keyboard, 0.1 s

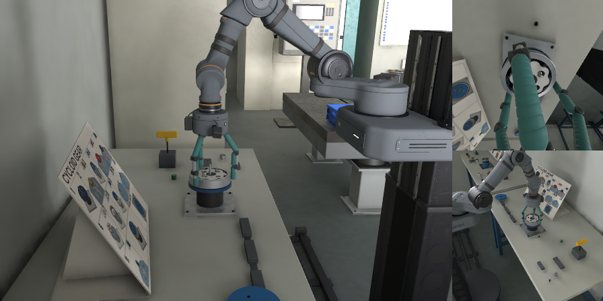R -40 445 1153, 0 100 -1, 54 0 84, 120. Base. Camera 532, 0 30 95, 100 -2 0

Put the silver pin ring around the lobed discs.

> f1 z8
